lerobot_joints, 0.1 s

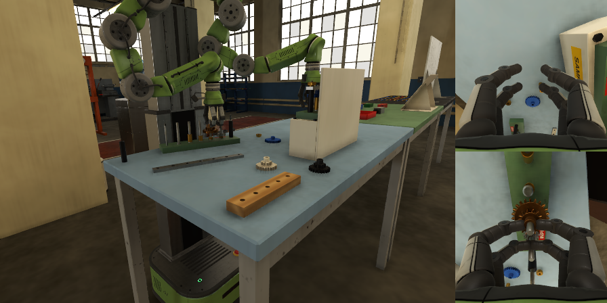R joints -77 -44 45 111 122 146 40, 131 16 936, 0 0 -100, -93 37 0, 12, tips 18 -14 131, 18 13 131, -18 4 129, -18 -6 129. L joints 35 -39 90 59 124 142 -113, 364 397 1006, 0 0 -100, 92 -38 0, 30, tips 18 23 147, 18 -23 147, -18 -23 147, -18 23 147. Torso joints 810. Base. Camera 903 -686 1118, -68 68 -27, 71 70 -3
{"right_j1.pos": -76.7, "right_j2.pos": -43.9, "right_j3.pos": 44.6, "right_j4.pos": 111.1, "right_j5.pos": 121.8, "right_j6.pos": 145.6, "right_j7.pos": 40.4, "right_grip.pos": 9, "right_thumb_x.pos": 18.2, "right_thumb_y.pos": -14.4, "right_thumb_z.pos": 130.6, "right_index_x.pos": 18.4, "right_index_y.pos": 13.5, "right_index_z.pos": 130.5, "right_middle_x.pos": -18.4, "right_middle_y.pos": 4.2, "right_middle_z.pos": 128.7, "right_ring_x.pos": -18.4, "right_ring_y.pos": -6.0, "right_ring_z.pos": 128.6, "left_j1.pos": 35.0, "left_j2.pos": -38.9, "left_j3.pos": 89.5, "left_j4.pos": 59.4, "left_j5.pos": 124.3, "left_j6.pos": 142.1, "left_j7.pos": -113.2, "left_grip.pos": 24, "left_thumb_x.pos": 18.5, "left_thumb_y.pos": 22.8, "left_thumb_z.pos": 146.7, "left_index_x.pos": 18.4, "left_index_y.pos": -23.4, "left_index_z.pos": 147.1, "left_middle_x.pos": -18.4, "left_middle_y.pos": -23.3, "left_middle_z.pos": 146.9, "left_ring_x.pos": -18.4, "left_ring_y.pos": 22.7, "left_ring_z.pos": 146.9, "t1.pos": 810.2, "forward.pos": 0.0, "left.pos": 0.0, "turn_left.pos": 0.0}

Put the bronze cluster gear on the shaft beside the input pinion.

{"right_j1.pos": -76.6, "right_j2.pos": -42.9, "right_j3.pos": 43.1, "right_j4.pos": 111.2, "right_j5.pos": 121.9, "right_j6.pos": 145.5, "right_j7.pos": 40.5, "right_grip.pos": 0, "right_thumb_x.pos": 18.3, "right_thumb_y.pos": -3.0, "right_thumb_z.pos": 123.4, "right_index_x.pos": 18.4, "right_index_y.pos": -4.4, "right_index_z.pos": 119.5, "right_middle_x.pos": -18.4, "right_middle_y.pos": -11.8, "right_middle_z.pos": 118.2, "right_ring_x.pos": -18.4, "right_ring_y.pos": 9.8, "right_ring_z.pos": 118.5, "left_j1.pos": 35.0, "left_j2.pos": -39.1, "left_j3.pos": 90.4, "left_j4.pos": 59.0, "left_j5.pos": 123.8, "left_j6.pos": 142.9, "left_j7.pos": -113.8, "left_grip.pos": 24, "left_thumb_x.pos": 18.5, "left_thumb_y.pos": 22.2, "left_thumb_z.pos": 146.7, "left_index_x.pos": 18.4, "left_index_y.pos": -23.5, "left_index_z.pos": 147.0, "left_middle_x.pos": -18.4, "left_middle_y.pos": -23.4, "left_middle_z.pos": 146.9, "left_ring_x.pos": -18.4, "left_ring_y.pos": 23.1, "left_ring_z.pos": 146.8, "t1.pos": 805.9, "forward.pos": 0.3, "left.pos": 0.0, "turn_left.pos": 0.0}
